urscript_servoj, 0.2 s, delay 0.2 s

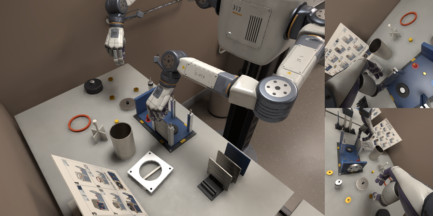R joints 8 91 -12 113 104 -51 -24, 459 -379 1098, 0 0 -100, 75 66 0, 28, tips 15 25 124, 23 69 125, 6 68 125, -10 41 66, -21 39 59. L joints 80 11 -89 95 52 -89 74, 522 -51 1034, -16 14 -98, -98 14 17, 17, tips 15 -30 124, 23 -62 125, 6 -63 125, -10 -40 66, -21 -39 59. Torso joints 809. Base. Camera 907 404 1678, -46 -53 -71, -73 68 -3
servoj([0.1460, 1.5932, -0.2121, 1.9748, 1.8147, -0.8971, -0.4206]) # right
rq_move(180) # right
set_thumb([0.015, 0.025, 0.124]) # right
set_index([0.023, 0.069, 0.125]) # right
set_middle([0.006, 0.068, 0.125]) # right
set_ring([-0.010, 0.041, 0.066]) # right
set_little([-0.021, 0.039, 0.059]) # right
servoj([1.3933, 0.1854, -1.5595, 1.6609, 0.9144, -1.5484, 1.2966]) # left
rq_move(209) # left
set_thumb([0.015, -0.030, 0.124]) # left
set_index([0.023, -0.062, 0.125]) # left
set_middle([0.006, -0.063, 0.125]) # left
set_ring([-0.010, -0.040, 0.066]) # left
set_little([-0.021, -0.039, 0.059]) # left
set_torso([0.809])
set_base([0.000, 0.000, 0.0000])

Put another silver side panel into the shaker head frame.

servoj([0.1469, 1.5910, -0.2101, 1.9767, 1.8106, -0.9000, -0.4166]) # right
rq_move(179) # right
set_middle([0.006, 0.069, 0.125]) # right
set_ring([-0.010, 0.040, 0.066]) # right
servoj([1.4461, 0.3233, -1.5014, 1.7993, 0.9668, -1.6106, 1.2652]) # left
rq_move(208) # left
set_index([0.024, -0.063, 0.125]) # left
